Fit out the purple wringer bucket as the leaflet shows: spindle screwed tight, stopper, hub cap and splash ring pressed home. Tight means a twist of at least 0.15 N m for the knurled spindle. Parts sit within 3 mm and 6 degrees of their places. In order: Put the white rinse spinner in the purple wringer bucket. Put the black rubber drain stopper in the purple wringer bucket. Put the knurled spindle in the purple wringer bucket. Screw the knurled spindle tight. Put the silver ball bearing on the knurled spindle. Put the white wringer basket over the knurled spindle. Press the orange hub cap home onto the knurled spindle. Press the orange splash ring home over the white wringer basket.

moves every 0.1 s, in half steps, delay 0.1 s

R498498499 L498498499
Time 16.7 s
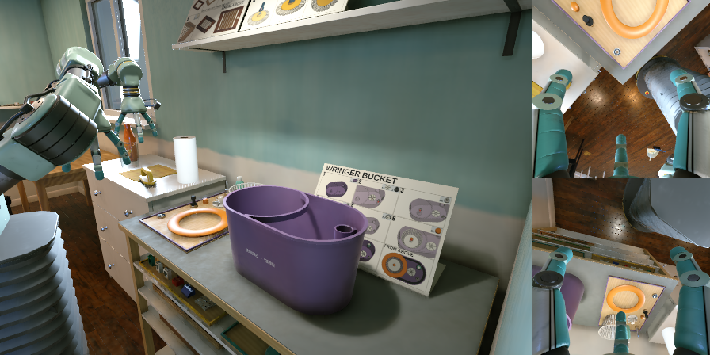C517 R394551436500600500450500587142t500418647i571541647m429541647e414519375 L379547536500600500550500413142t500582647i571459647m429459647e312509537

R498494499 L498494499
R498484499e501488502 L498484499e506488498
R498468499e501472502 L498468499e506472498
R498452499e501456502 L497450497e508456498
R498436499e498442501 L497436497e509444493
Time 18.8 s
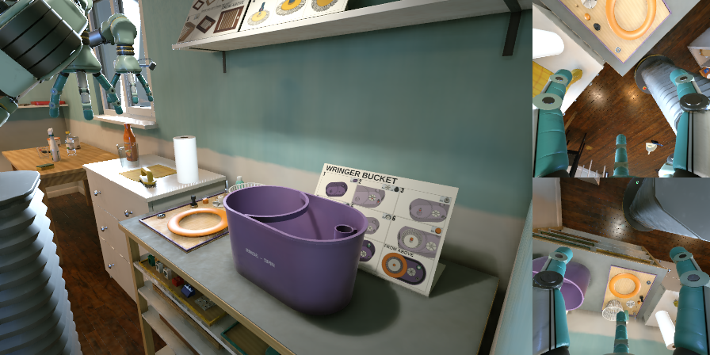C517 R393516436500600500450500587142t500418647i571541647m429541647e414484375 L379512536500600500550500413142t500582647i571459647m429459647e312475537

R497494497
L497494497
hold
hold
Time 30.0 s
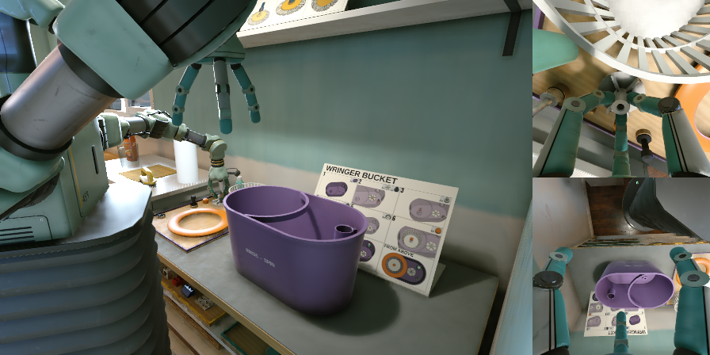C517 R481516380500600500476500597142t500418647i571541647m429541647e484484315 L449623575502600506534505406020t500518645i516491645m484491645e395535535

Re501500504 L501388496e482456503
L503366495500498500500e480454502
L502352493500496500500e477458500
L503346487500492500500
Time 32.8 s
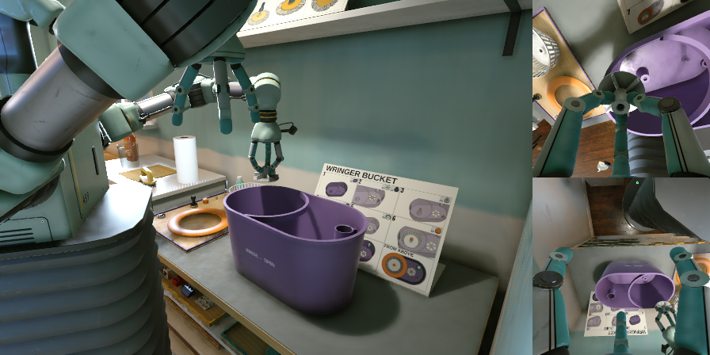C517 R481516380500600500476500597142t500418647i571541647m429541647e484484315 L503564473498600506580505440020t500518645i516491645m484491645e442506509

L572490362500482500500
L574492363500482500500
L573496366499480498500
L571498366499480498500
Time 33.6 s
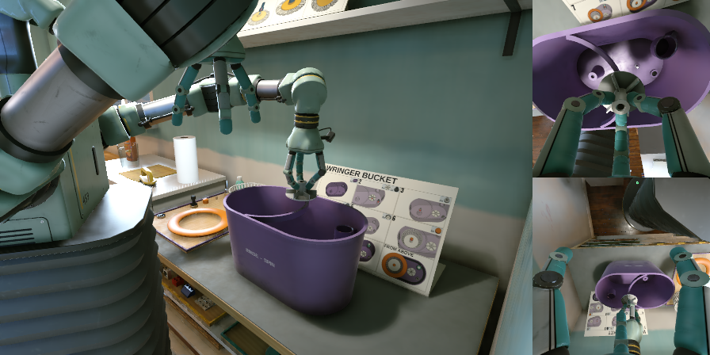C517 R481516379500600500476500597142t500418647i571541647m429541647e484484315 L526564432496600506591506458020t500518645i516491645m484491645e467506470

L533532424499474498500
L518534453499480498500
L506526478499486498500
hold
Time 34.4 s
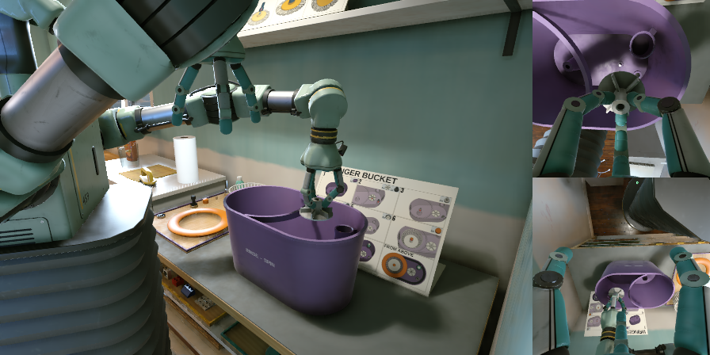C517 R481516379500600500476500597142t500418647i571541647m429541647e484484315 L532570419496600505596505473020t500518645i516491645m484491645e472513451

hold
hold
L495498505
L492498508
hold
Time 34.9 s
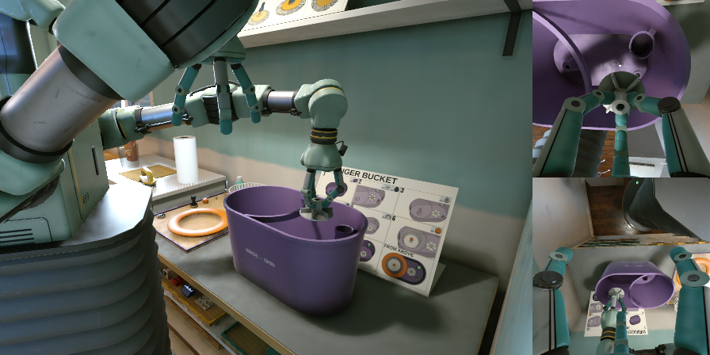C517 R482516379500600500476500597142t500418647i571541647m429541647e484484315 L532570419496600505596505473020t500518645i516491645m484491645e472513451

hold
hold
hold
L494518502
L494542502499500498500
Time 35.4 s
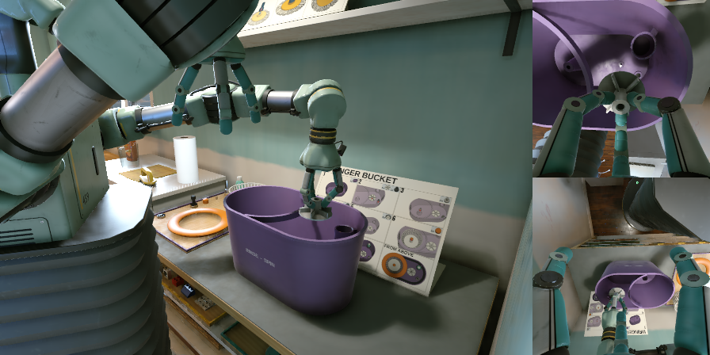C517 R481516379500600500476500597142t500418647i571541647m429541647e484484315 L532570420496600505596505473020t500518645i516491645m484491645e472513452

L493578504497500497500
L493606504495500495500
L493630504495502495500
L495644504e506604515
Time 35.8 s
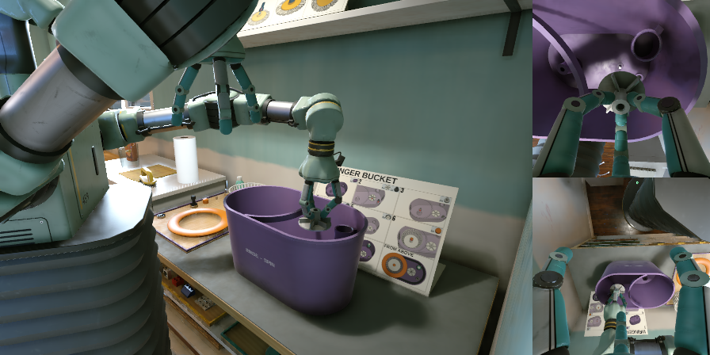C517 R481516379500600500476500597142t500418647i571541647m429541647e484484315 L532579420497600504596504473020t500518645i516491645m484491645e473518455

L495644504t500491496i491507496e502608501
L493636506499500498500e501600496
L490618515
L485602527
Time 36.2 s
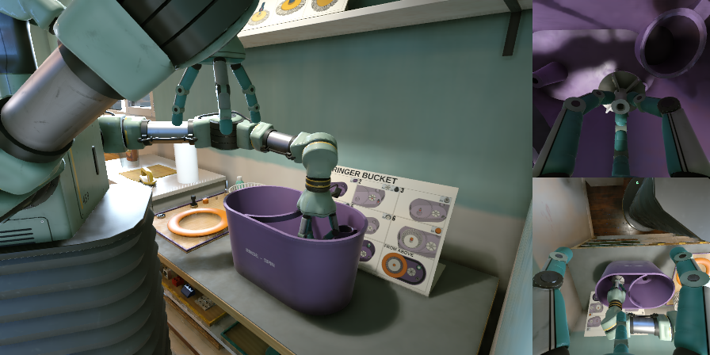C517 R482516379500600500476500597142t500418647i571541647m429541647e484483315 L532601421498600502596502472020t500518645i516491645m485491645e473533458

L485584527
L487568522
L493556510
L495550504i489506495
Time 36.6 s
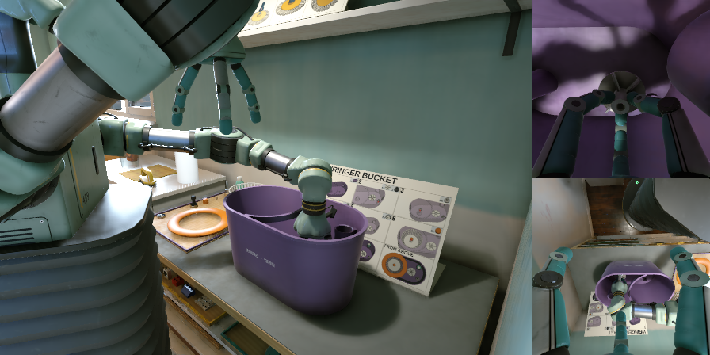C517 R481516379500600500476500597142t500418647i571541647m429541647e484484315 L530616424499600502596502472020t500518645i517491646m485491645e472543460

L496544501
L496540501
L494528502
hold
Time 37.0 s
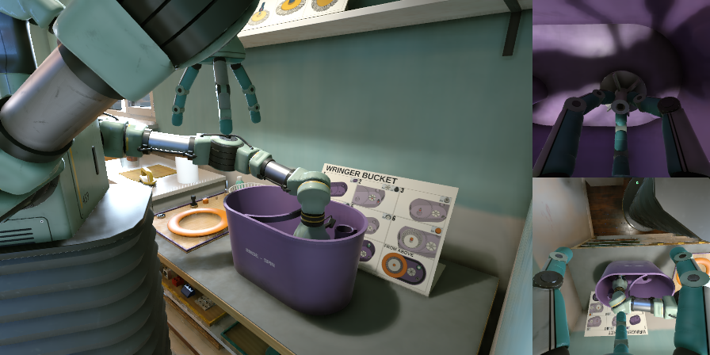C517 R482516379500600500476500597142t500418647i571541647m429541647e484484315 L530624424499600502596501472020t500518645i516491646m485491645e471547459

hold
hold
hold
hold
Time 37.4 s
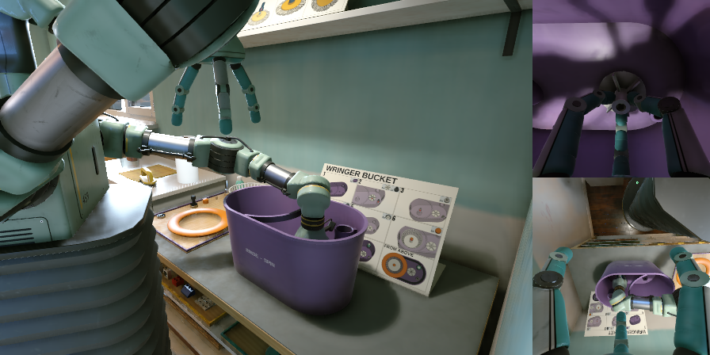C517 R481516379500600500476500597142t500418647i571541647m429541647e484484315 L530625424500600502596501472020t500518646i516491645m485492645e471549458

L496496501500500500500
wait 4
Lt500490495i490505495m509506496
hold
hold
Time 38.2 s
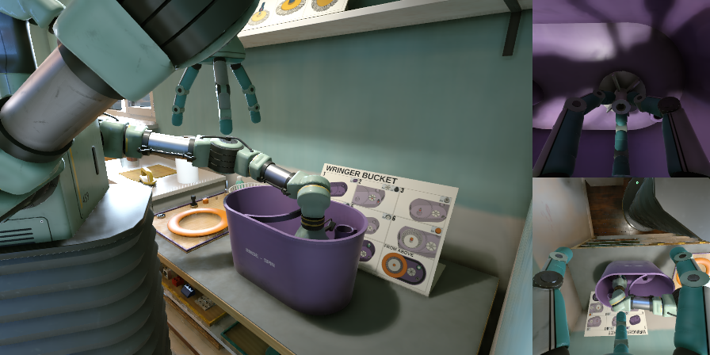C517 R482516379500600500476500597142t500418647i571541647m429541647e484484315 L530625424499600502596501472020t500518645i516491645m484491645e471548458

Lt500493497i493504497m507504497
L496498501t500498499i498501499m502501499
Lt500501500i501500500m499500500
Lt500502500i502499500m498499500
Lt500503500i503499500m497498500
Lt500504500i504498500m496497500
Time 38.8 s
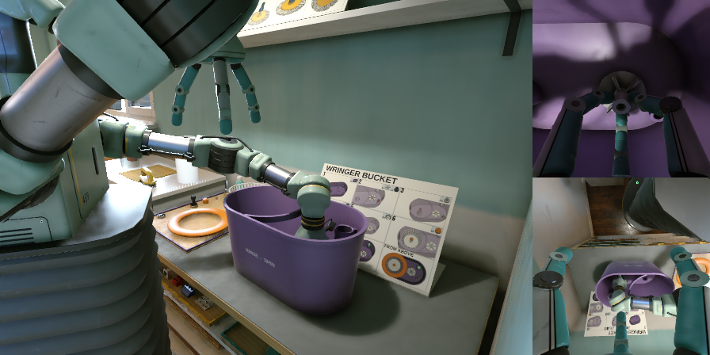C517 R481516379500600500476500597142t500418647i571541647m429541647e484484315 L530625424499600502596501472024t500520646i517490646m483491646e471548458

L496498501t500506500i505497500m495497500
Lt500505501i505497501m496497501
Lt500504501m497498501
hold
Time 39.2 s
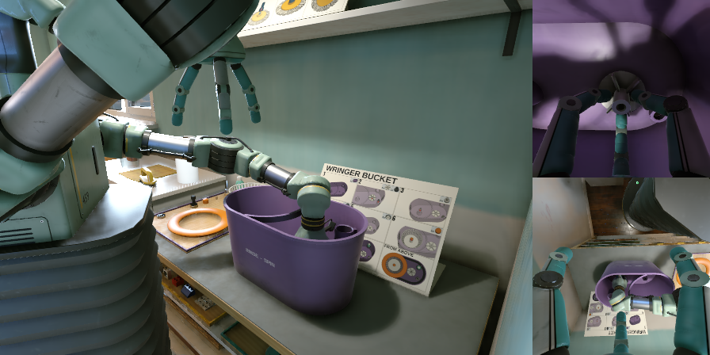C517 R482516379500600500476500597142t500418647i571541647m429541647e484484315 L530625424499600502596501472035t500526646i522487646m478488646e471549458

L496492501
L496478501m499499500
L497456497
L502434485
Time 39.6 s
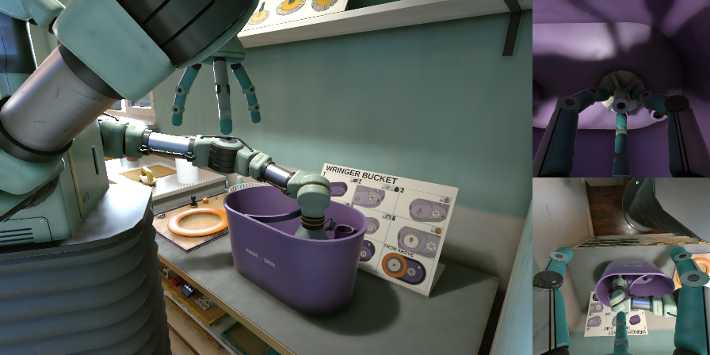C517 R482516379500600500476500597142t500418647i571541647m429541647e484484315 L530624424499600502596501472039t500528647i524487647m476486646e471548458

L505414474
L504392476
L500374485
L497358497
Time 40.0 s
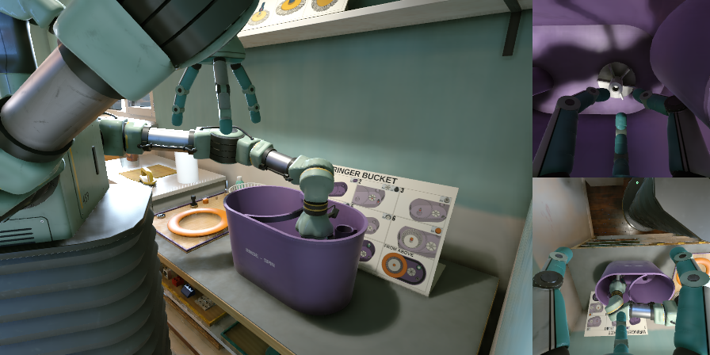C517 R482516379500600500476500597142t500418647i571541647m429541647e484484315 L531612421500600502596501472039t500528647i524487647m476486646e473541457

L494350502
L493344506501498502500
L488344510501498504500
L478356525502496506500
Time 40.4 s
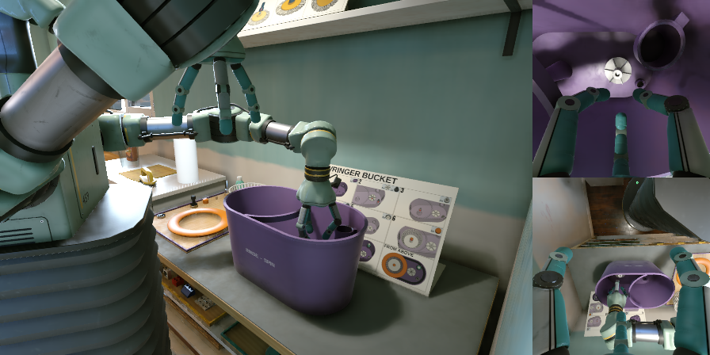C517 R481516379500600500476500597142t500418647i571541647m429541647e484484315 L531589421499600502596501472039t500528647i524487647m476486646e473527459

L462374544500494508500
L441402572501492510500
L422426594501492510500
L412448610501492510500e452468619
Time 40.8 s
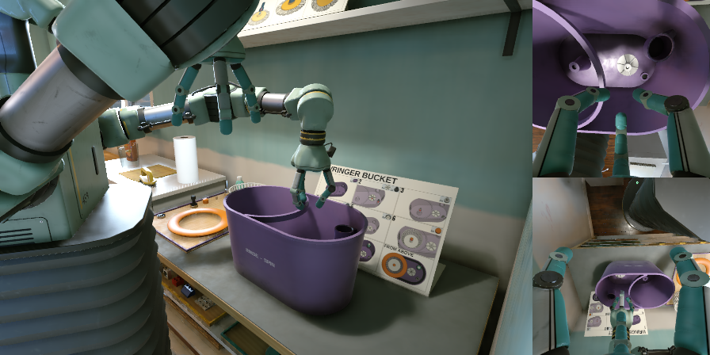C517 R482516379500600500476500597142t500418647i571541647m429541647e484484315 L526571428496600503597505475039t500528647i524487647m476486646e470513464

L406464617501492510500
L405478620
L403488620502494508500
L403496620502494508500
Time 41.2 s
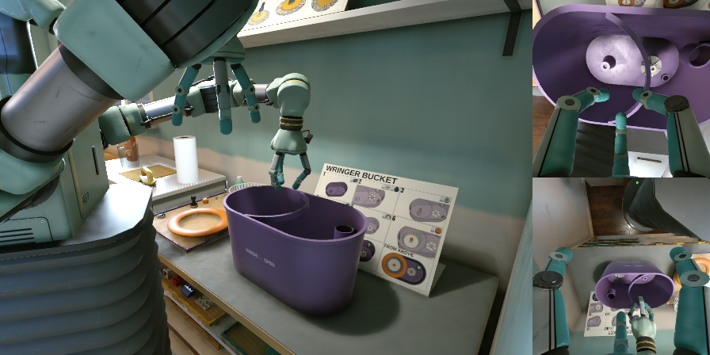C517 R481516380500600500476500597142t500418647i571541647m429541647e484484315 L513565445491600503597509479039t500528647i524487647m476486646e462508483

L403502622502494508500
L404508624500494508500
L404512624500494508500
L403516622
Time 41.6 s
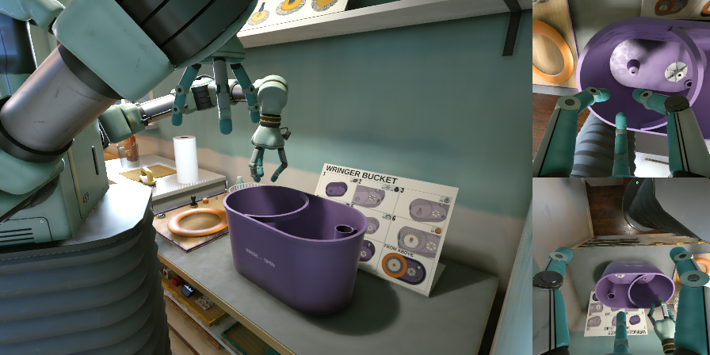C517 R481516380500600500476500597142t500418647i571541647m429541647e484484315 L498566464488599504598513482039t500528647i524487647m476486646e450508502

L403520620502496506500
L405524620502496506500
L407526619502496508500
L408526617500494508500
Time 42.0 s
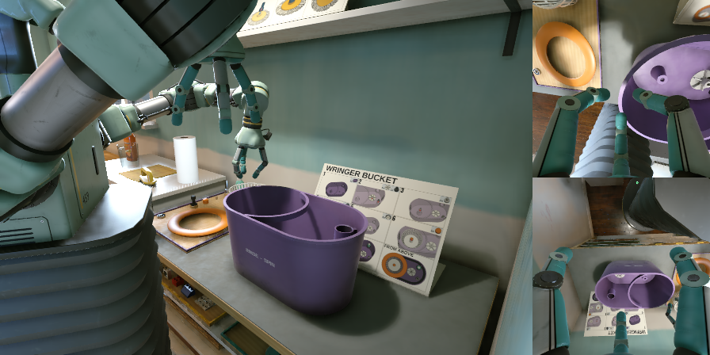C517 R481516380500600500476500597142t500418647i571541647m429541647e484484315 L484569483485599504598515485039t500528647i524487647m476486646e434509516

L407526613
L406528611502494506500
L405532614502496506500
L405534614502496506500
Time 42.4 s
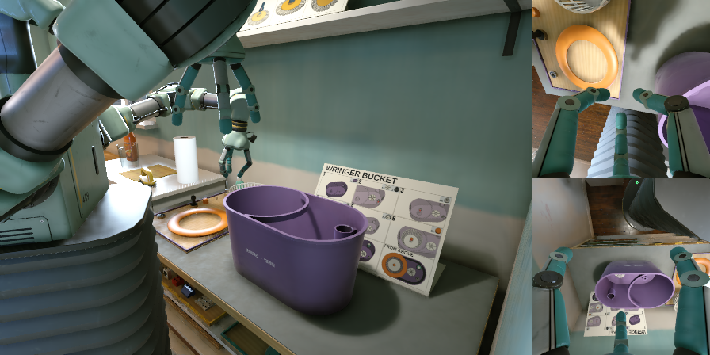C517 R481516380500600500476500597142t500418647i571541647m429541647e484484315 L470574501482598503597519487039t500528647i524487647m476486646e418512526

L407536615502496506500
L408538617502496506500
L409540619502494506500
L408542617500494508500
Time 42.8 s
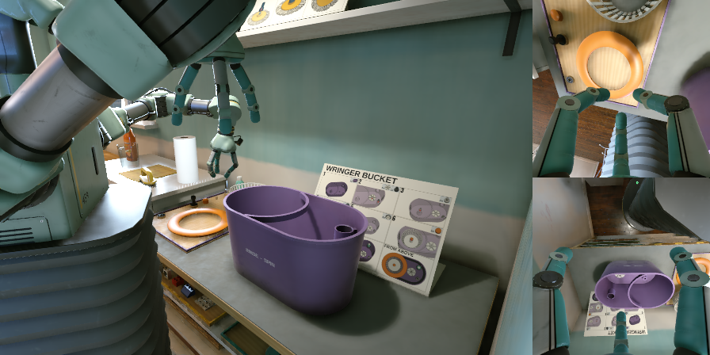C517 R481516380500600500476500597142t500418647i571541647m429541647e484484315 L456580520479598503597521489039t500528647i524487647m476486646e402516532

L407544615
L408546611502496508500
L410550608502496506500
L412554608502494508500
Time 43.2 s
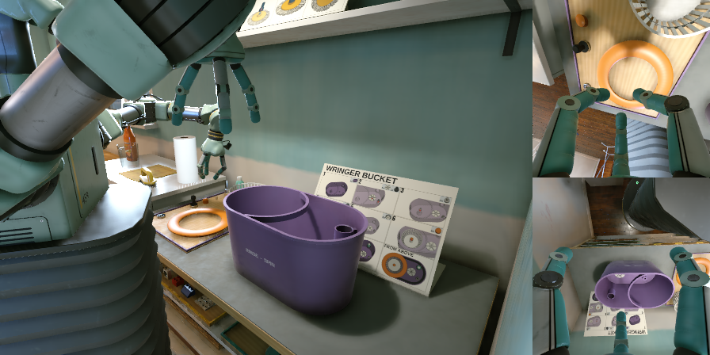C517 R481516380500600500476500597142t500418647i571541647m429541647e484484315 L443587538475597502597525492039t500528647i524486647m476486646e388522535

L412558608500494508500
L414564609500494508500
L417566604500494508500
L424568594502494508500
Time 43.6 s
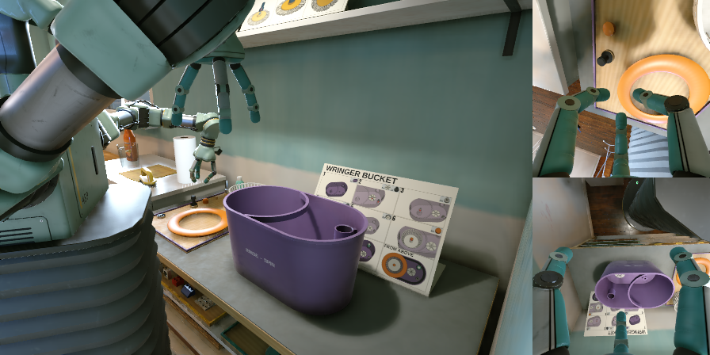C517 R481516380500600500476500597142t500418647i571541647m429541647e484484315 L430597555471596501596529495039t500528647i524487647m476486646e380527535

L435564578502492508500
L453558557502494508500
L470548535502494506500
L484532517
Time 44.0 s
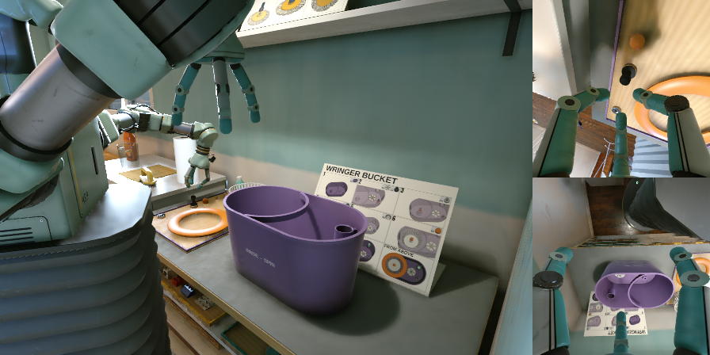C517 R481516380500600500476500597142t500418647i571541647m429541647e484484315 L420607567467594500594533499039t500528647i524487647m476486646e379530535

hold
hold
hold
hold
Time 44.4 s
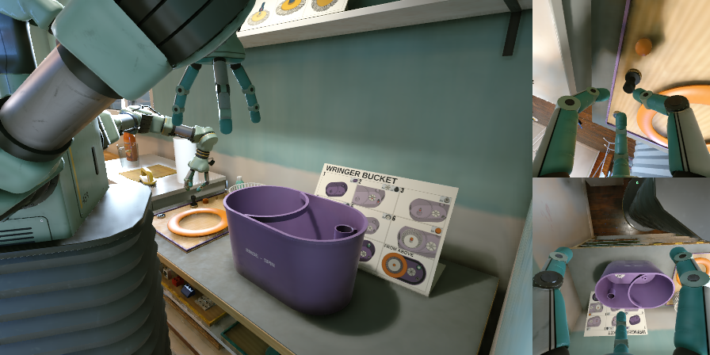C517 R481516380500600500476500597142t500418647i571541647m429541647e484484315 L419610568466594500594534500039t500528647i524487647m476486646e381531535

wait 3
L499496496
L502494493
hold
L500494494
hold
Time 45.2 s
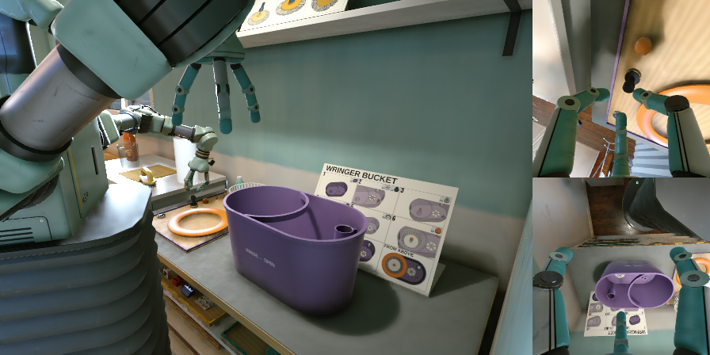C517 R481516380500600500476500597142t500418647i571541647m429541647e484484315 L419610568466594500594534500039t500528647i524487647m476486646e381531535

hold
hold
L499512496501498502500
L496528495501496502500
L496544495
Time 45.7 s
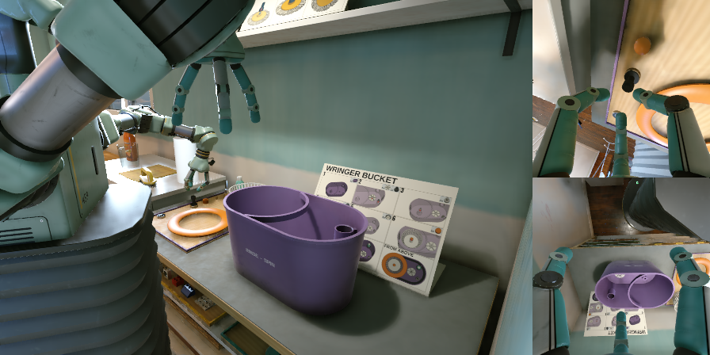C517 R481516380500600500476500597142t500418647i571541647m429541647e484484315 L420610568466594500594534500039t500528647i524486647m476486646e381531535

L497550497500496500500
L497546497
L498538499
hold
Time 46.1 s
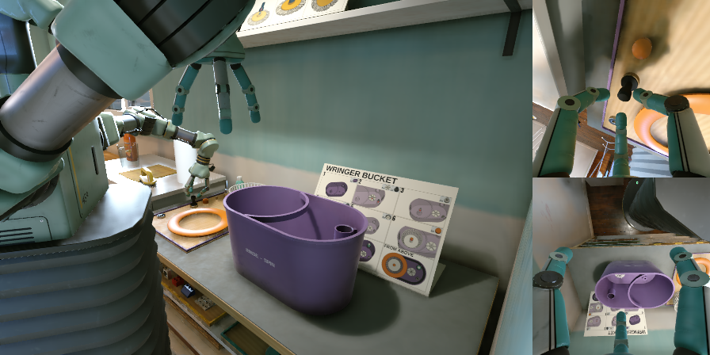C517 R481516380500600500476500597142t500418647i571541647m429541647e484484315 L419618568465594499594535502039t500528647i524487647m476486646e384533535

hold
L499502496
hold
hold
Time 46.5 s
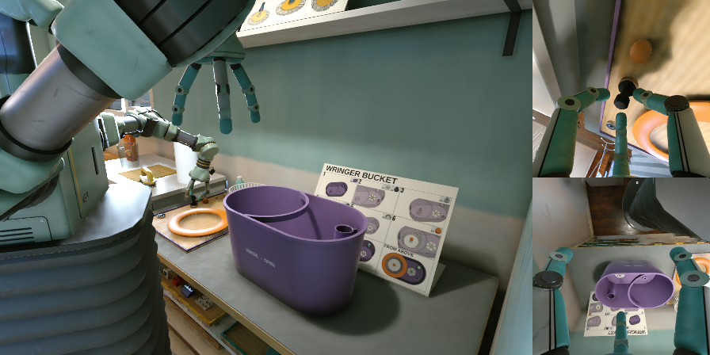C517 R481516380500600500476500597142t500418647i571541647m429541647e484484315 L419621568465594499594535502039t500528647i524487647m476486646e385534535

hold
Lt500495500i496502500m503502500
L498496499t500489500i491505500m510506500
Lt500496499i495503499m504503499
Lt500498500i498501500m502501500
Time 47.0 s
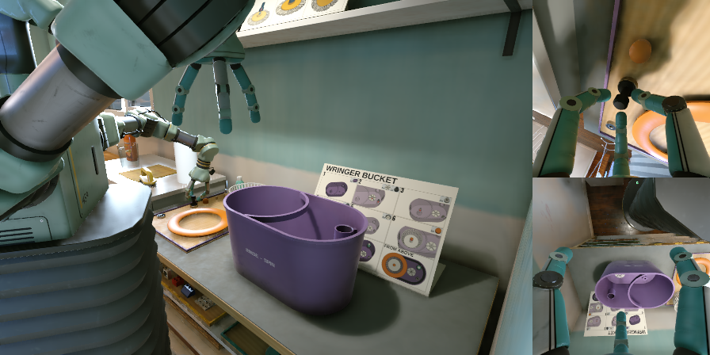C517 R481516380500600500476500597142t500418647i571541647m429541647e484484315 L419621567466594499594534502031t500523647i521488647m479488647e385534535

Lt500499500i499500500m501500500
Lt500494498i494503498m506503498
Lt500497500i498501500m502501500
Lt500498499i498502499m502501499
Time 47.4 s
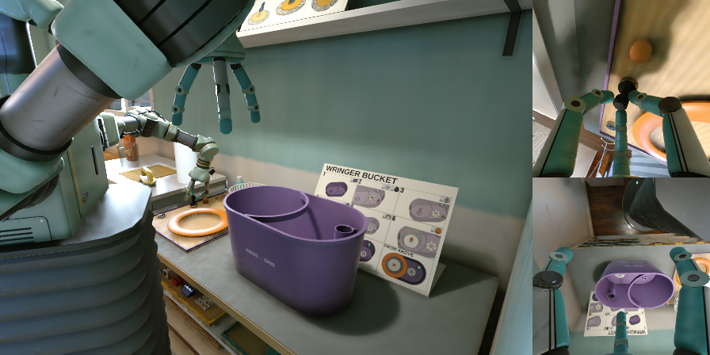C517 R481516380500600500476500597142t500418647i571541647m429541647e484484315 L419621568466594499594534502023t500519646i517490646m483490646e385534535

Lt500495498i494504497m506504497
Lt500491496i488507494m511507494
Lt500491495i488507493m511507494
Lt500491496i489507494
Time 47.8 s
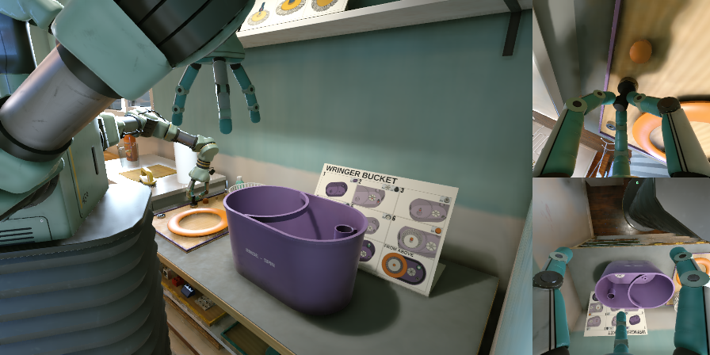C517 R481516380500600500476500597142t500418647i571541647m429541647e484484315 L419621568466594499594534502019t500517646i515491646m485492645e385534535

Lm511505495
hold
hold
L499482496
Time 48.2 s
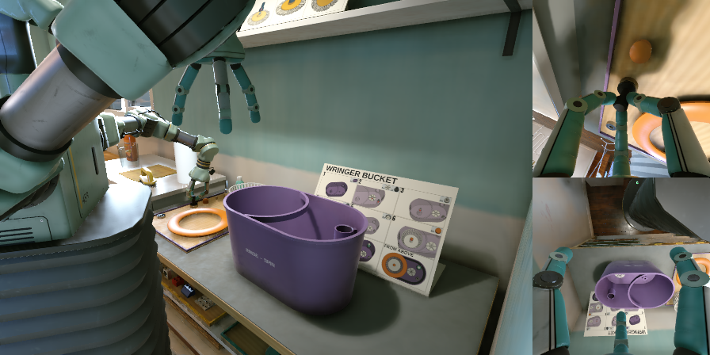C517 R481516380500600500476500597142t500418647i571541647m429541647e484484315 L419621568466594499594534502018t500517645i515492645m485492645e385534535

L499466496
L500442494500494500500
L505422488500488500500
L519398472500476500500
